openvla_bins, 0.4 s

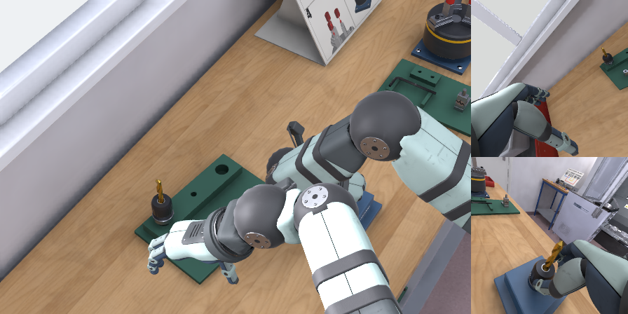R 197 57 1428, 8 23 97, 99 10 -11, 19, tips 12 17 104, 12 61 105, 5 37 53, -9 36 47. L -51 143 1028, 2 64 77, 94 26 -24, 81, tips 13 10 103, 18 -89 104, 3 -89 105, -11 -90 102. Base. Camera 1229, -1 -64 -77

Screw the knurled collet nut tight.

129 128 129 127 139 141 12 128 128 128 128 128 128 128 128 128 128 128 128 128 128 128 128 128 128 255 128 128 128 128 128 128 128 128 128 128 128 128 128 128 128
